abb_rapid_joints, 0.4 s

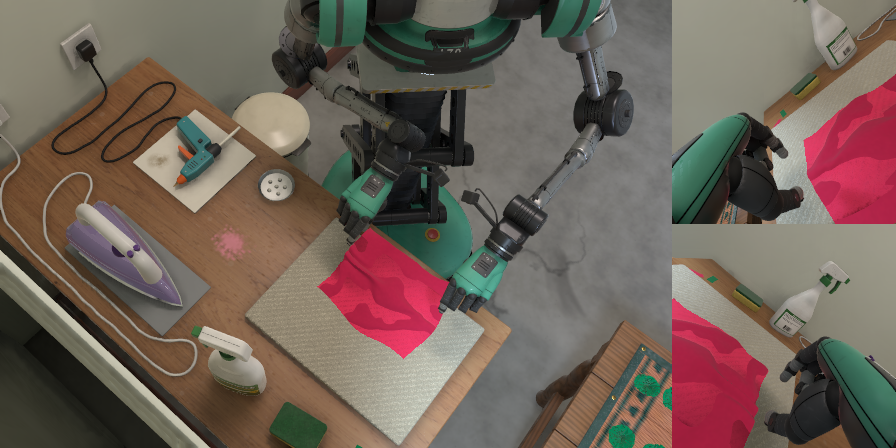R joints -17 12 -36 132 -57 -91 68, 337 -171 100, 24 -22 -95, 71 -63 32, 23, tips 15 21 125, 16 73 126, 6 44 74, -10 40 66, -21 39 60. L joints 28 30 -46 104 36 -42 2, 495 -6 99, 23 -23 -94, -65 68 -33, 23, tips 15 -20 125, 15 -73 126, 7 -43 75, -10 -40 66, -22 -39 60. Torso joints 295. Camera 880 -322 1260, -44 8 -90, 9 99 5
T_ROB_R: MoveAbsJ [-17.1,12.0,-35.6,132.1,-57.5,-90.6,67.9], vmax, fine, tool0;
T_ROB_R: g_MoveTo 23.0;
T_ROB_R: Set_thumb [14.9,20.6,124.6];
T_ROB_R: Set_index [15.6,73.4,125.6];
T_ROB_R: Set_middle [5.8,43.6,74.2];
T_ROB_R: Set_ring [-9.7,40.3,66.0];
T_ROB_R: Set_little [-21.5,39.4,59.6];
T_ROB_L: MoveAbsJ [28.2,30.1,-46.1,104.4,36.1,-42.4,1.9], vmax, fine, tool0;
T_ROB_L: g_MoveTo 22.7;
T_ROB_L: Set_thumb [15.1,-20.5,124.6];
T_ROB_L: Set_index [15.2,-73.1,125.9];
T_ROB_L: Set_middle [6.6,-43.1,74.6];
T_ROB_L: Set_ring [-9.7,-40.2,65.7];
T_ROB_L: Set_little [-21.6,-39.4,59.5];
Set_torso [294.8];

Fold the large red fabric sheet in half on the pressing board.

T_ROB_R: MoveAbsJ [-8.8,11.8,-25.8,128.8,-32.2,-96.2,61.8], vmax, fine, tool0;
T_ROB_R: g_MoveTo 27.2;
T_ROB_R: Set_thumb [14.9,17.7,124.6];
T_ROB_R: Set_index [15.4,76.0,125.5];
T_ROB_R: Set_middle [5.7,43.6,74.3];
T_ROB_R: Set_ring [-9.7,40.3,66.1];
T_ROB_R: Set_little [-21.1,39.5,58.9];
T_ROB_L: MoveAbsJ [40.6,19.6,-52.4,89.8,40.1,-59.1,-0.5], vmax, fine, tool0;
T_ROB_L: g_MoveTo 26.9;
T_ROB_L: Set_thumb [15.1,-17.0,124.5];
T_ROB_L: Set_index [15.1,-76.1,125.8];
T_ROB_L: Set_ring [-9.7,-40.2,65.1];
T_ROB_L: Set_little [-21.3,-39.6,58.8];
